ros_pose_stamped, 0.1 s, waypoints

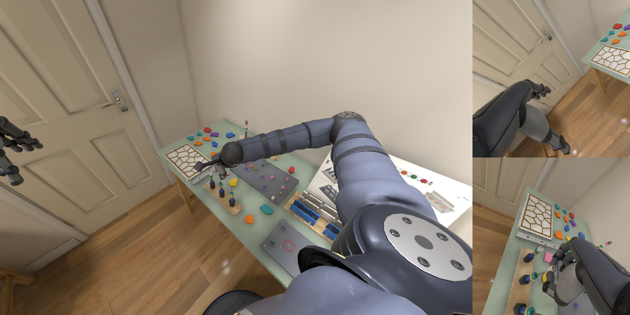R 523 -203 167, 0 0 -100, 100 -9 0, 3, tips 18 34 106, 18 58 108, 7 45 64, -10 42 57, -22 41 52. L 549 217 439, 0 0 -100, -100 0 0, 96, tips 15 12 123, 21 -106 124, 4 -106 125, -13 -107 122, -28 -104 102. Base. Head -31 44. Camera 121 -42 669, 62 -37 -69, -51 -86 0
right_pose: {position: {x: 0.5233, y: -0.2031, z: 0.1666}, orientation: {x: 0.738, y: 0.675, z: 0.001, w: 0.000}}
right_gripper: {position: 0.0027}
right_thumb: {thumb_x: 0.0178, thumb_y: 0.0336, thumb_z: 0.1061}
right_index: {index_x: 0.0184, index_y: 0.0579, index_z: 0.1082}
right_middle: {middle_x: 0.0066, middle_y: 0.0447, middle_z: 0.0639}
right_ring: {ring_x: -0.0104, ring_y: 0.0417, ring_z: 0.0574}
right_little: {little_x: -0.0216, little_y: 0.0410, little_z: 0.0523}
left_pose: {position: {x: 0.5487, y: 0.2168, z: 0.4388}, orientation: {x: 0.707, y: -0.707, z: 0.000, w: 0.001}}
left_gripper: {position: 0.0960}
left_thumb: {thumb_x: 0.0151, thumb_y: 0.0120, thumb_z: 0.1231}
left_index: {index_x: 0.0211, index_y: -0.1057, index_z: 0.1242}
left_middle: {middle_x: 0.0040, middle_y: -0.1062, middle_z: 0.1253}
left_ring: {ring_x: -0.0126, ring_y: -0.1069, ring_z: 0.1215}
left_little: {little_x: -0.0281, little_y: -0.1044, little_z: 0.1022}
base: {forward: 0.0000, left: 0.0000, turn_left: 0.000}
head: {pan: -0.538, tilt: 0.759}

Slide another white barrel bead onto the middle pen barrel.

right_pose: {position: {x: 0.5235, y: -0.2030, z: 0.1583}, orientation: {x: 0.738, y: 0.675, z: 0.001, w: 0.001}}
right_gripper: {position: 0.0000}
right_thumb: {thumb_x: 0.0178, thumb_y: 0.0365, thumb_z: 0.1044}
right_index: {index_x: 0.0186, index_y: 0.0538, index_z: 0.1059}
right_middle: {middle_x: 0.0066, middle_y: 0.0448, middle_z: 0.0639}
right_ring: {ring_x: -0.0106, ring_y: 0.0420, ring_z: 0.0572}
right_little: {little_x: -0.0212, little_y: 0.0410, little_z: 0.0522}
left_pose: {position: {x: 0.5486, y: 0.2167, z: 0.4392}, orientation: {x: 0.707, y: -0.707, z: 0.000, w: 0.001}}
head: {pan: -0.535, tilt: 0.760}
